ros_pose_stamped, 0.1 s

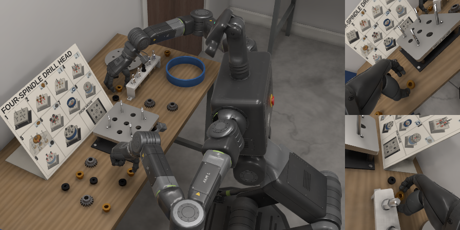R 548 -175 23, 0 0 -100, 79 62 0, 40, tips 15 19 125, 24 75 126, 6 74 125, -10 40 66, -21 39 60. L 381 249 48, 0 0 -100, -91 40 0, 42, tips 15 -18 125, 23 -75 125, 6 -76 125, -10 -40 66, -21 -39 60. Camera -45 1357 1391, 17 -71 -68, -97 -23 0
right_pose: {position: {x: 0.5482, y: -0.1750, z: 0.0228}, orientation: {x: -0.437, y: -0.899, z: 0.002, w: 0.000}}
right_gripper: {position: 0.0404}
right_thumb: {thumb_x: 0.0151, thumb_y: 0.0190, thumb_z: 0.1246}
right_index: {index_x: 0.0240, index_y: 0.0746, index_z: 0.1257}
right_middle: {middle_x: 0.0064, middle_y: 0.0742, middle_z: 0.1253}
right_ring: {ring_x: -0.0099, ring_y: 0.0402, ring_z: 0.0665}
right_little: {little_x: -0.0214, little_y: 0.0391, little_z: 0.0599}
left_pose: {position: {x: 0.3812, y: 0.2487, z: 0.0477}, orientation: {x: -0.546, y: 0.838, z: -0.002, w: 0.001}}
left_gripper: {position: 0.0418}
left_thumb: {thumb_x: 0.0151, thumb_y: -0.0185, thumb_z: 0.1245}
left_index: {index_x: 0.0234, index_y: -0.0750, index_z: 0.1252}
left_middle: {middle_x: 0.0064, middle_y: -0.0755, middle_z: 0.1250}
left_ring: {ring_x: -0.0097, ring_y: -0.0403, ring_z: 0.0662}
left_little: {little_x: -0.0213, little_y: -0.0388, little_z: 0.0596}

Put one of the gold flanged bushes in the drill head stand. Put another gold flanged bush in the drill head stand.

right_pose: {position: {x: 0.5487, y: -0.1745, z: 0.0229}, orientation: {x: -0.439, y: -0.898, z: 0.000, w: 0.000}}
right_gripper: {position: 0.0401}
right_thumb: {thumb_x: 0.0154, thumb_y: 0.0188, thumb_z: 0.1244}
right_index: {index_x: 0.0242, index_y: 0.0743, index_z: 0.1259}
right_middle: {middle_x: 0.0064, middle_y: 0.0741, middle_z: 0.1256}
right_ring: {ring_x: -0.0101, ring_y: 0.0404, ring_z: 0.0660}
right_little: {little_x: -0.0207, little_y: 0.0393, little_z: 0.0594}
left_pose: {position: {x: 0.3707, y: 0.2488, z: 0.0341}, orientation: {x: -0.537, y: 0.843, z: -0.001, w: 0.000}}
left_gripper: {position: 0.0419}
left_thumb: {thumb_x: 0.0152, thumb_y: -0.0182, thumb_z: 0.1245}
left_middle: {middle_x: 0.0064, middle_y: -0.0756, middle_z: 0.1249}
left_little: {little_x: -0.0215, little_y: -0.0388, little_z: 0.0592}
